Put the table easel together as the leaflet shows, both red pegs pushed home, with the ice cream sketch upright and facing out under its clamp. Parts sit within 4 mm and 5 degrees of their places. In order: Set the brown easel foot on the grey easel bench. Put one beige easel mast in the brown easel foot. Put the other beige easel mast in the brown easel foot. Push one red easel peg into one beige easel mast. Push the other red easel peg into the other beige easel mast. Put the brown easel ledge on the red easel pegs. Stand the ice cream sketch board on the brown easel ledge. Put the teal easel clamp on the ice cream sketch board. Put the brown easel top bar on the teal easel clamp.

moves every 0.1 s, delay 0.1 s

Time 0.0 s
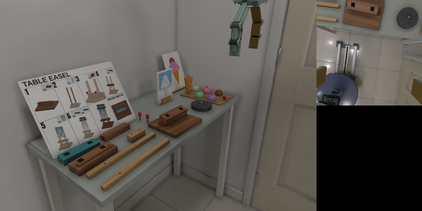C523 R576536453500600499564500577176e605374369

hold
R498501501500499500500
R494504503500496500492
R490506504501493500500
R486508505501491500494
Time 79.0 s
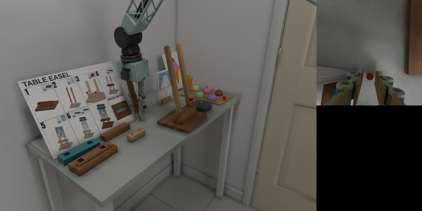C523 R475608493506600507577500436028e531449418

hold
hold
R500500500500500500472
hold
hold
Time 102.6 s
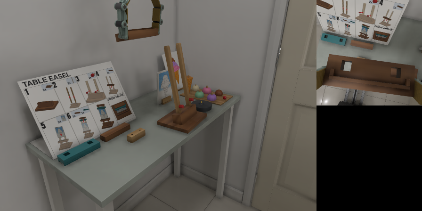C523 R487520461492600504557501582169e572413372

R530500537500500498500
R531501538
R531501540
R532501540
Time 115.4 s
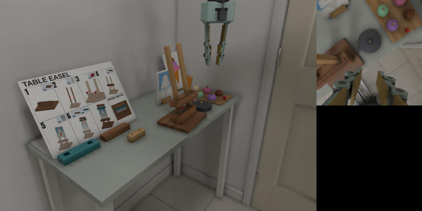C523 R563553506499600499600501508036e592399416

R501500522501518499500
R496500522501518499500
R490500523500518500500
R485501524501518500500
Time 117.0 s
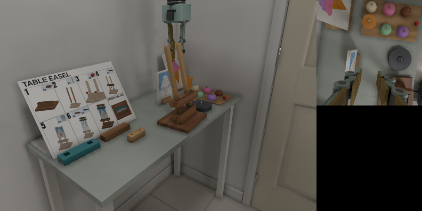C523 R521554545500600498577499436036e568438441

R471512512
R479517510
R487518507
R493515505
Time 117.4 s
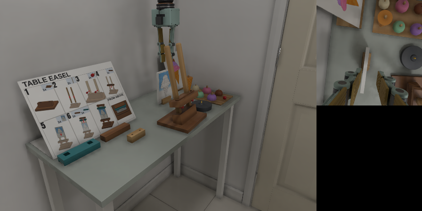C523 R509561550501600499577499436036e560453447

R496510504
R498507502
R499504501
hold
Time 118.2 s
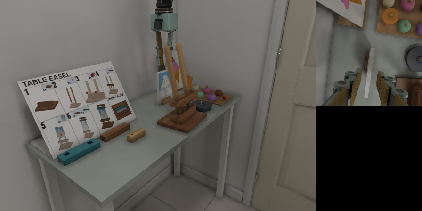C523 R508564551500600500577500436036e559455447

R500508500500500500503
R500509500500500500495
R500511500
R500513501500500500497
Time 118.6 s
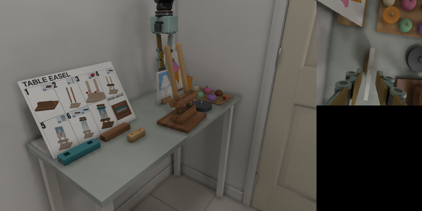C523 R508568551500600499577500436031e559457448

R500515501
R500514501
R500512500
R500510500
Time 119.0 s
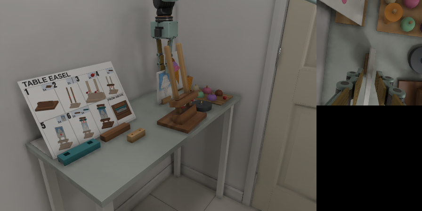C523 R508574552500600499577500436029e559459449

R500508499
R500506500500500500503
hold
hold
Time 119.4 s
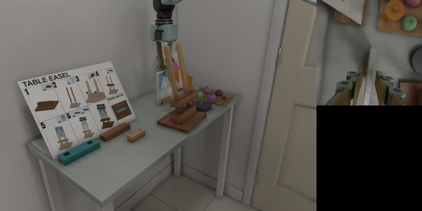C523 R508577552500600499577500436032e558460449

R500500500500500500495
R500500500
hold
hold
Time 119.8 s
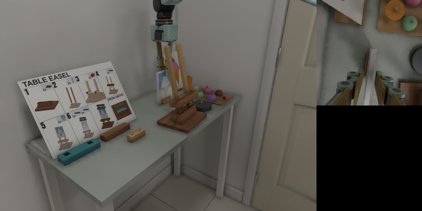C523 R508577552500600499577500436027e558461449

hold
hold
R500500500500500500473
hold
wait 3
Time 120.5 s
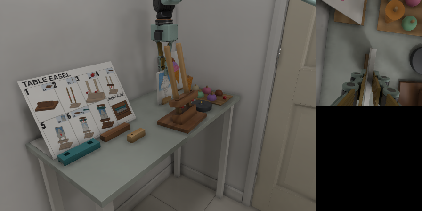C523 R508577552500600499577500436010e558460449

hold
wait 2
R500497500
R500493500
R500488500
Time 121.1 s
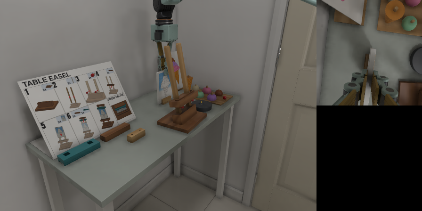C523 R508577552500600499577500436009e558460449

R500485500
R500481499
R500477499
R500475500
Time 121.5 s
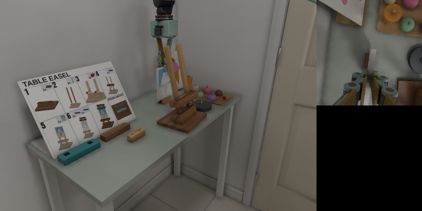C523 R508571551500600499577500436009e559458448

R501476500
R502474500
R504469500
R509462500
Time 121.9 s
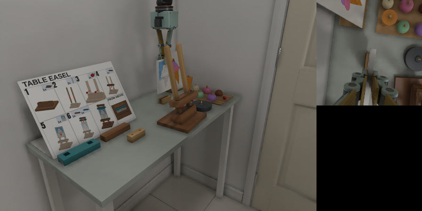C523 R508560551500600499577500436009e560454447

R514458498
R520458495
R524462490498499499500
R529472483497499497500
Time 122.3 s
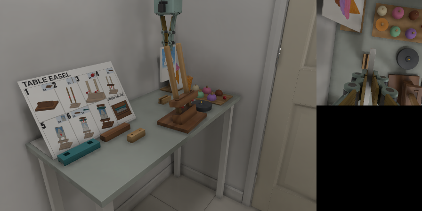C523 R514543550499600500577500436009e564444444

R533483477496499495500
R536492474496498494500
R536496473495498494500
R536499471495498494500
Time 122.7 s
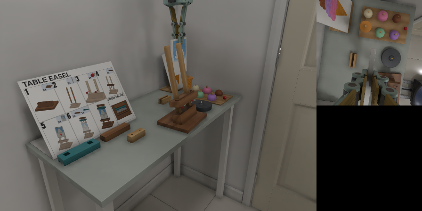C523 R530534540505600496579494438009e573427435

R536501471495498494500
R535501470495498494500
R532500469494498494500
R523499465495498494500
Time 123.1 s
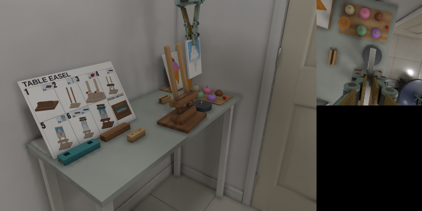C523 R543535529511599492580487441009e577418430

R511499460495498495500
R494499459497499496500
R482501461
R473501463498500498500
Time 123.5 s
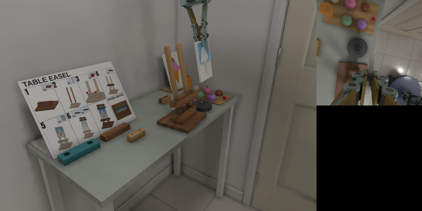C523 R547534511517598488580480443009e577407419

R469500465
R468500466
R469501468
R471505478
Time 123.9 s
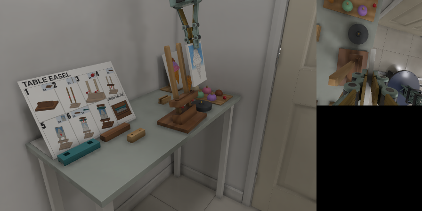C523 R534535496519597488580478444009e570403411

R474509488
R480512499
R486512504
R490510506
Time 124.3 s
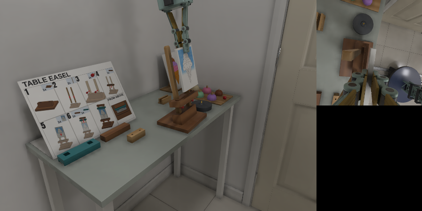C523 R525538491519597487580477444009e565405411

R492509505
R494506504
R496504503
R498502501
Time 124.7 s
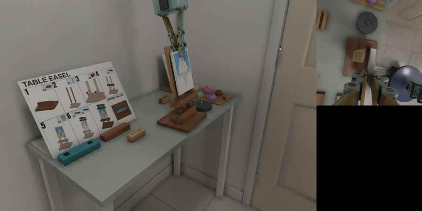C523 R521542494518597486580477444009e563409414

R499500500
hold
hold
R500501500
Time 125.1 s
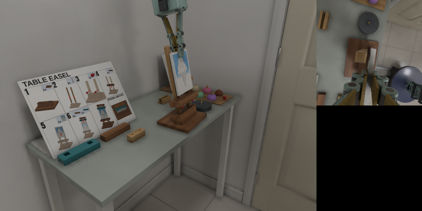C523 R521542494518597487580478444009e562409414

R499502500
R499503500
R499503500
R499504500501500500500
